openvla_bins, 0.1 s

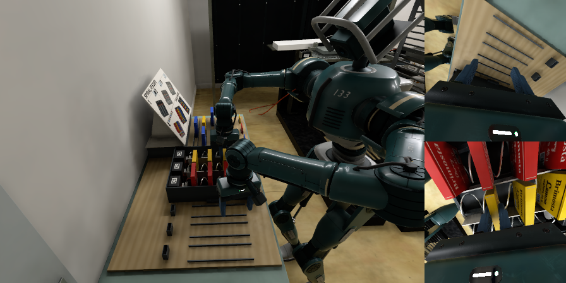R 52 64 913, 5 84 54, -100 5 1, 15. L 72 199 657, 1 81 59, -96 16 -21, 72. Base. Camera 678, -5 -84 -55

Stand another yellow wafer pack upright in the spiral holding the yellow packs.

128 127 127 128 128 128 27 128 128 128 128 128 128 166 128 128 128
